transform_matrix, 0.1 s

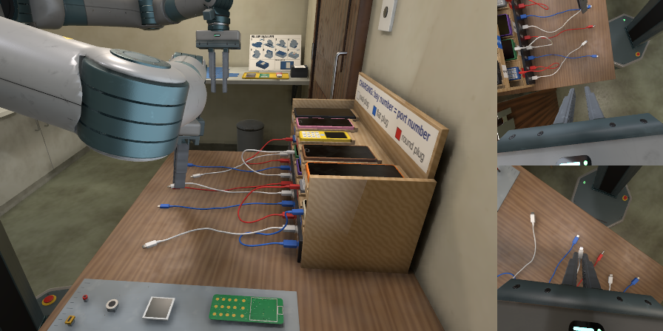R 472 -62 54, -17 -4 -98, -19 98 -1, 11. L 605 229 209, -5 -20 -98, -96 26 0, 24. Camera 524 -717 416, 16 88 -45, 98 -18 0
right matrix: -0.967 -0.188 -0.171 0.472 -0.184 0.982 -0.038 -0.062 0.176 -0.005 -0.984 0.054; gripper: 0.011
left matrix: -0.257 -0.965 -0.055 0.605 -0.944 0.263 -0.202 0.229 0.209 0.000 -0.978 0.209; gripper: 0.024

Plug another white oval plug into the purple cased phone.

right matrix: -0.904 -0.396 -0.160 0.486 -0.389 0.918 -0.075 -0.067 0.176 -0.005 -0.984 0.070; gripper: 0.000
left matrix: -0.257 -0.965 -0.055 0.605 -0.944 0.263 -0.201 0.229 0.208 0.000 -0.978 0.209
